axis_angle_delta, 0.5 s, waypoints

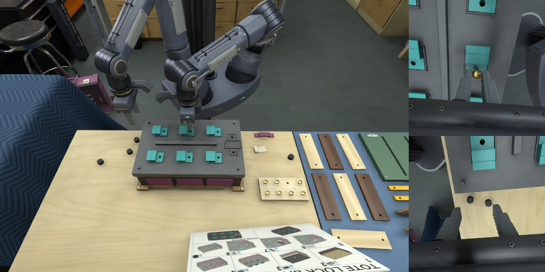R 122 -453 202, 0 0 -100, 81 -58 0, 50. L 257 -295 175, 0 0 -100, -81 58 0, 14. Base. Camera 692 -527 770, -49 33 -81, 57 82 -1

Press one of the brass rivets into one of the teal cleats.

right position: 0.0 0.0 0.0
left position: 0.2 0.1 -0.5; rotation: 0.43 0.68 0.60 0.1; gripper: 0.9
base: 0.0 0.0 0.0
